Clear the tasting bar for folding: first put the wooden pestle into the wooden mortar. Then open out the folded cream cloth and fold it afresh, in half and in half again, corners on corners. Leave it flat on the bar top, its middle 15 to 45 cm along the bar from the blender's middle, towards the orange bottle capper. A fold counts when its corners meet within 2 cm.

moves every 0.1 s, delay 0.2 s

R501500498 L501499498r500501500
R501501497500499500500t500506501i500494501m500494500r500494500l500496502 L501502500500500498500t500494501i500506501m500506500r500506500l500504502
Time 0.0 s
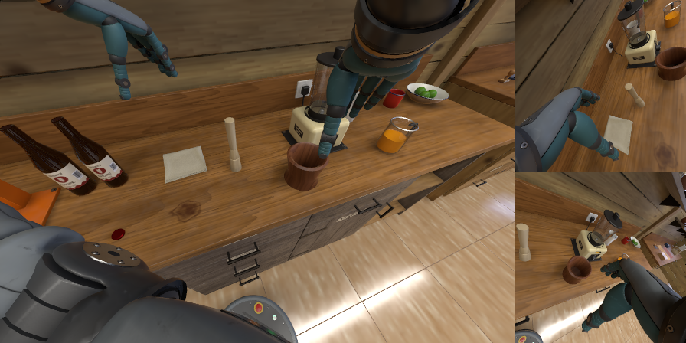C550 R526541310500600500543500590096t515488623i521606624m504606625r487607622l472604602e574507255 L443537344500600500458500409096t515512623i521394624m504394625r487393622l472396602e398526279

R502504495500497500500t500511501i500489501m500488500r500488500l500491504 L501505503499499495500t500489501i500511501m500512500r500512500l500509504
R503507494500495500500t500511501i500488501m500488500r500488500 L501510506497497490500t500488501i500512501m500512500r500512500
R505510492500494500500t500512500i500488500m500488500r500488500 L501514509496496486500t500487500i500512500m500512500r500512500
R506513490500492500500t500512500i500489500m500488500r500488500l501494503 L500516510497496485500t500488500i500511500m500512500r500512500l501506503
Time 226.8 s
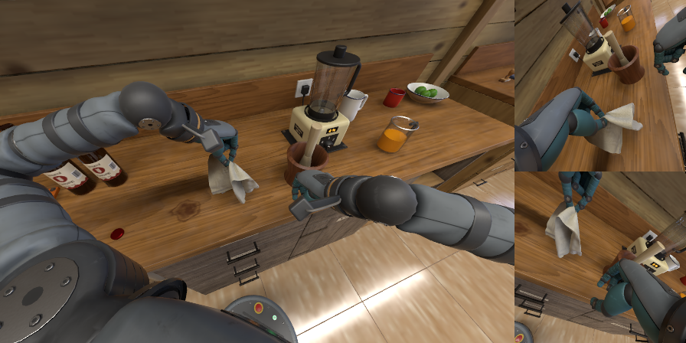C550 R522595308489599503478495597013t515527624i515566626m507543574r490540566l479539560e595550254 L478579329502600502441503420000t515457624i516441625m507455563r490457556l478458551e399548291

hold
hold
hold
hold
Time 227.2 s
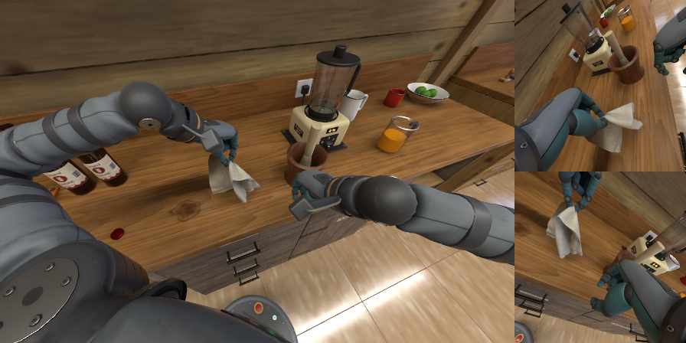C550 R522595308489599503478495597013t515527624i515566626m507543574r490540566l479539560e595550254 L478579329502600502441503420000t515457624i516441625m507455563r490457556l478458551e399548291

hold
hold
hold
hold
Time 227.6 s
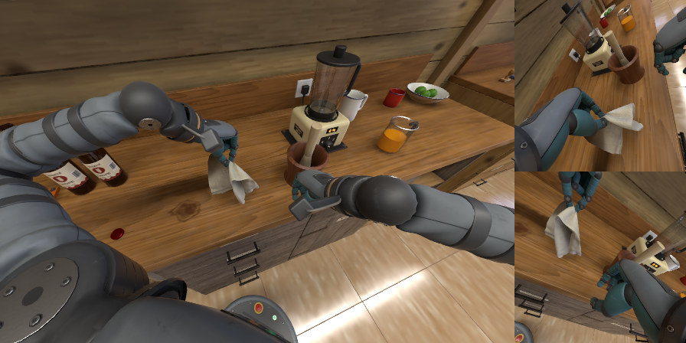C550 R522595308489599503478495597013t515527624i515566626m507543574r490540566l479539560e595550254 L478579329502600502441503420000t515457624i516441625m507455563r490457556l478458551e399548291

hold
hold
hold
hold
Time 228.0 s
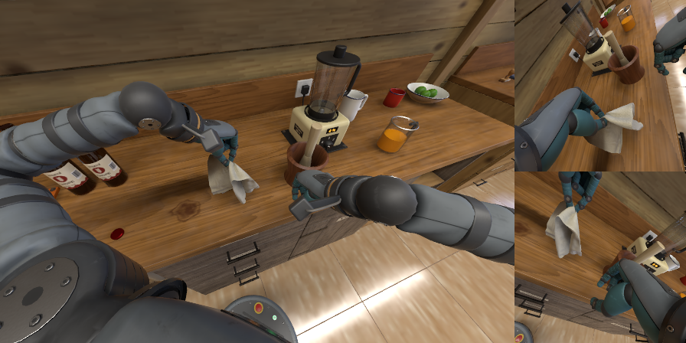C550 R522595308489599503478495597013t515527624i515566626m507543574r490540566l479539560e595550254 L478579329502600502441503420000t515457624i516441625m507455563r490457556l478458551e399548291

hold
hold
hold
L503506507498498501500
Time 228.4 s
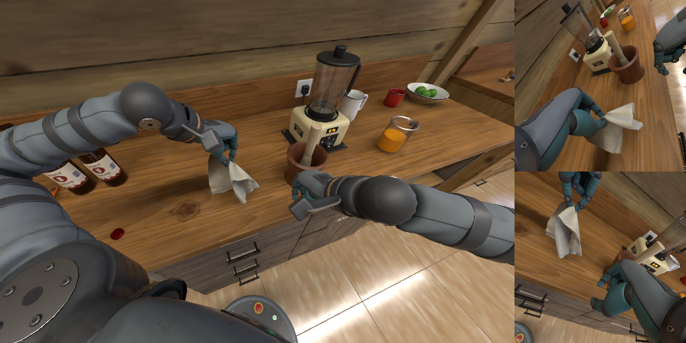C550 R522595308489599503478495597013t515527624i515566626m507543574r490540566l479539560e595550254 L478579329502600502441503420000t515457624i516441625m507455563r490457556l478458551e399548291

L506514516496497503500
L508519521494497504500
L508521522494496504500
L508522522494496504500
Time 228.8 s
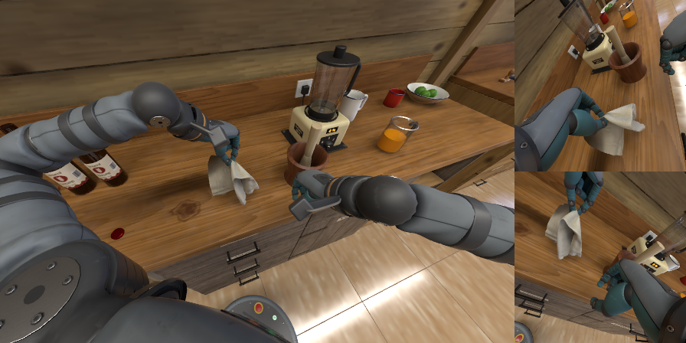C550 R522595308489599503478495597013t515527624i515566626m507543574r490540566l479539560e595550254 L480585335498600496443496418000t515457624i516441625m507455563r490457556l478458551e403550297

L508522521494496504500
L508522521494496504500
L508523521493496503500
L508523522494496503500
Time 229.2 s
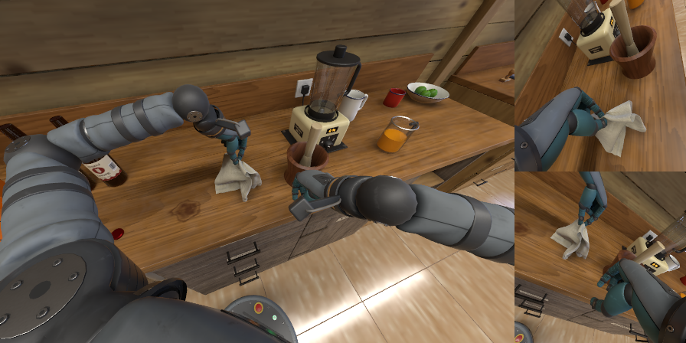C550 R522595307489599503478495597013t515527624i515566626m507543574r490540566l479539560e595550254 L483595345493599486449484415000t515458625i516442625m507455563r490457556l478458551e412553305

L508523522494497504500
L508522522494497504500
L508522522494496504500
L508521522494496504500
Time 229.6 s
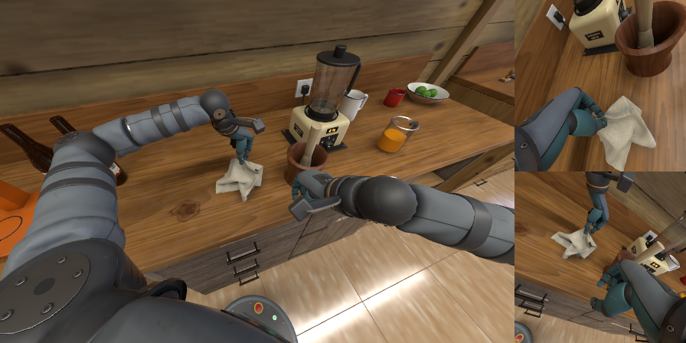C550 R522595307489599503478495597013t515527624i515566626m507543574r490540566l479539560e595550254 L485604354489596476454474415000t515458625i516442625m507455563r490457556l478458551e422557312

L508520522494496504500
L507516518495497503500
L505512514497498502500
L504508512498498502500
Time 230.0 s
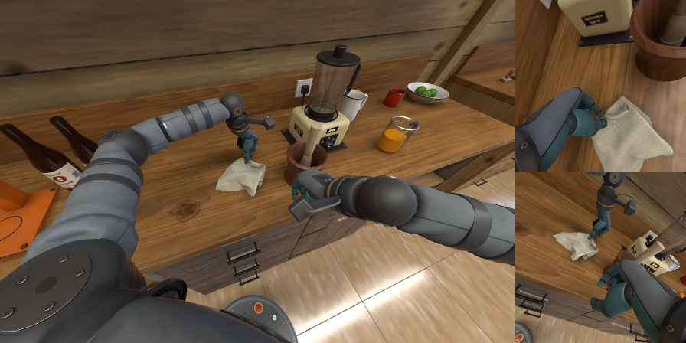C550 R522595307489599503478495597013t515527624i515566626m507543574r490540566l479539560e595550254 L488613363485593465461462416000t515458625i516442625m507455563r490457556l478458551e435560318

L504506511498498502500
L503503506
hold
hold
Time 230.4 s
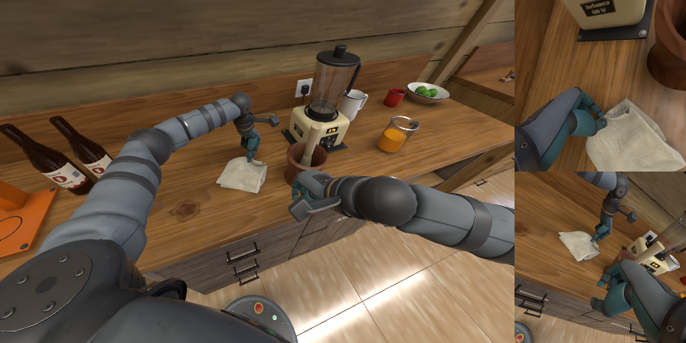C550 R522595307489599503478495597013t515527624i515566626m507543574r490540566l479539560e595550254 L490617369483590461464457417000t515458625i516442625m507455563r490457556l478458551e442561319

hold
hold
hold
Lt501494498i501506498m500500502r500501502l500501501
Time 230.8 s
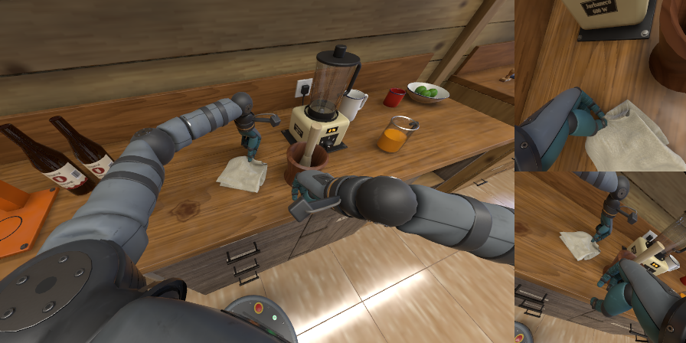C550 R522595307489599503478495597013t515527624i515566626m507543574r490540566l479539560e595550254 L490617369483591461464458417000t515458625i516442625m507455563r490457556l478458551e442561319

Lt500506499i500497499m500501504r500502507l501501503
Lt500515500i499491500m500503508r500502506l501503506
Lt500516500i499490501m499501509l501502507
Lr500500502
Lt500504500i500498500r500500502
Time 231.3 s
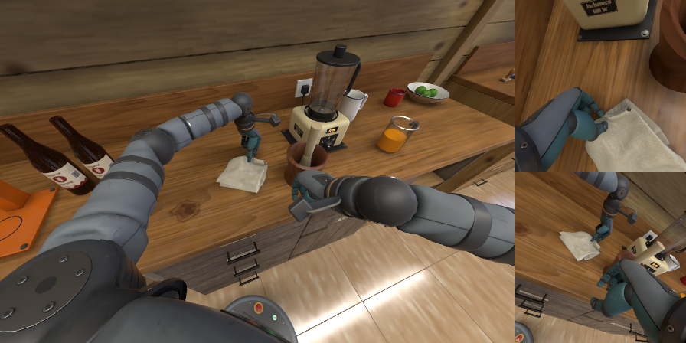C550 R522595307489599503478495597013t515527624i515566626m507543574r490540566l479539560e595550254 L490617369483591461464458417008t515470624i515435625m507457571r490460562l479461557e442561319

Lm500500502r500500502
Lm500500501r500500502l500500501
Lr500500502
hold
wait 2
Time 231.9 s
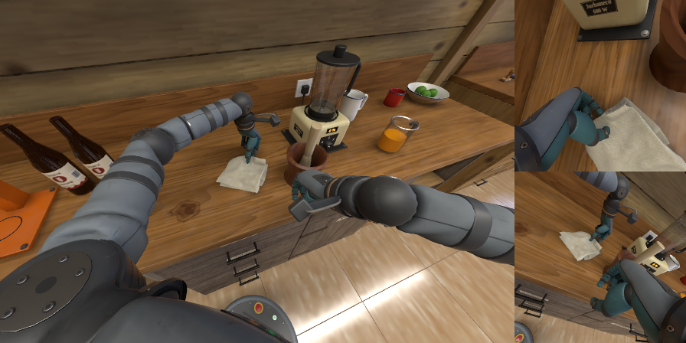C550 R522595307489599503478495597013t515527624i515566626m507543574r490540566l479539560e595550254 L490617369483591461464458417014t515474624i515433625m506457574r490460566l478461560e442561319

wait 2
L501496499e505496502
L501492500e505494502
L501490500e505494502
L501490499501500500500
L500486499504500498500
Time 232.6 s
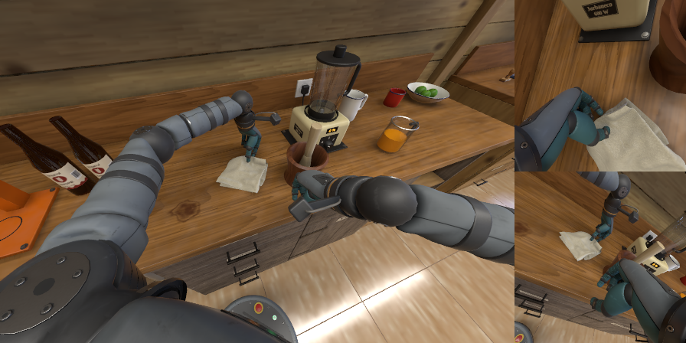C550 R522595307489599503478495597013t515527624i515566626m507543574r490540566l479539560e595550254 L490615369483591461464458417014t515474624i515433625m506457574r490460566l478461560e442559320

L499481498508500496500
L500478497511500496500
L500480497510500496500
L500488498506500497500
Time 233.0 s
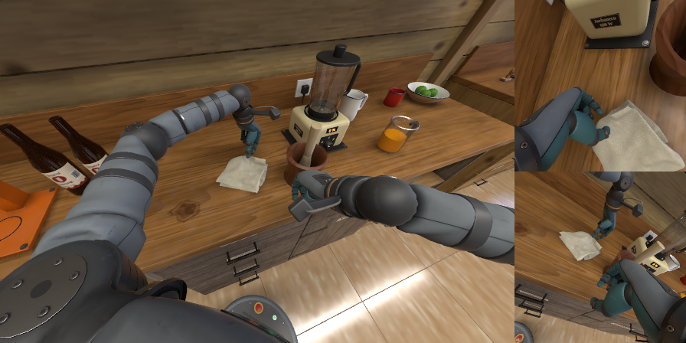C550 R522595307489599503478495597013t515527624i515566626m507543574r490540566l479539560e595550254 L490608370487594469463466414014t515474624i515433625m506457574r490460566l478461560e436556318

hold
L501499499
hold
L499499497
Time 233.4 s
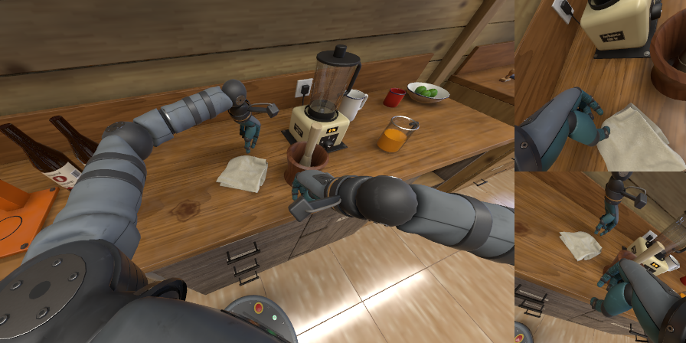C550 R522595307489599503478495597013t515527624i515566626m507543574r490540566l479539560e595550254 L491604370490597476462474411014t515474624i515433625m506457574r490460566l478461560e433556318

L494499494500504499500
L487499490500508498500
L480499486499512497500
R499500499 L476498483499515496500
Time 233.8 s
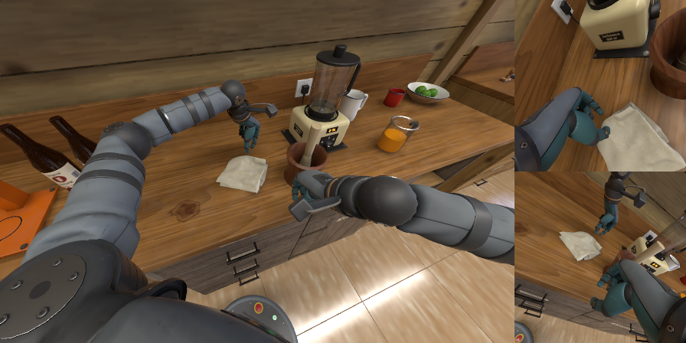C550 R522595307489599503478495597013t515527624i515566626m507543574r490540566l479539560e595550254 L489604369490597477458475413014t515474624i515433625m506457574r490460566l478461560e429556316

R492502504499502500500 L475498481500516495500
R484506510498504501500 L475499481500516495500
R477508517496505501500 L476501481499516496500
R473510521495507501500 L478502481499516496500
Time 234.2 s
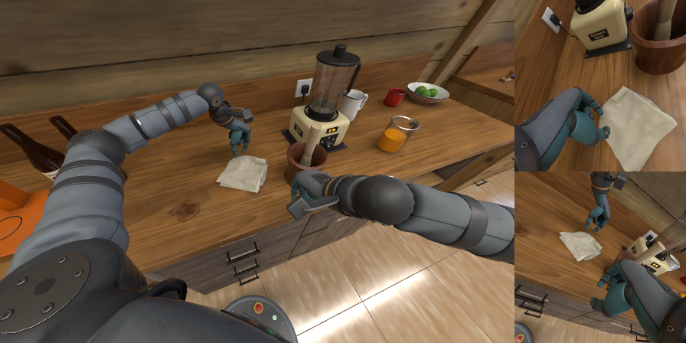C550 R520595309489599502480496598013t515527624i515566626m507543574r490540566l479539560e592550258 L478604362491597479438478425014t515474624i515433625m506457574r490460566l478461560e416556309

R470511521495507502500 L481504480499516496500
R470511521496507502500 L483507477499516496500
R472511522496507501500 L485509476499516496500
R473512523496507501500 L486511476499516496500
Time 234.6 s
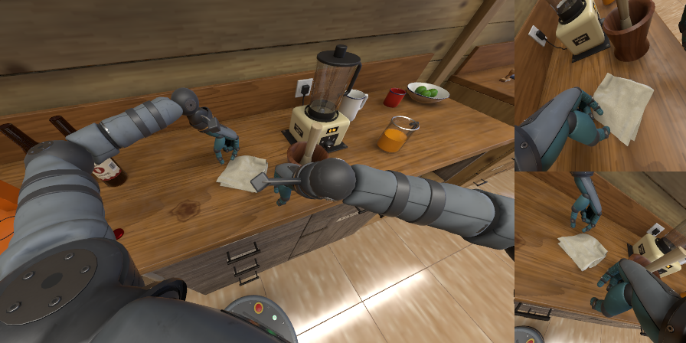C550 R507600318486599495489503599013t515527624i515566626m507543574r490540566l479539560e578552271 L469605354492598480421481442014t515474624i515433625m506457574r490460566l478461560e408556301

R474514523496508502500 L488513475499516495500
R476514523496507502500 L489514476500515495500
R481512520497506501500 L491511479500513497500
R486509514498504501500 L493508484499510498500
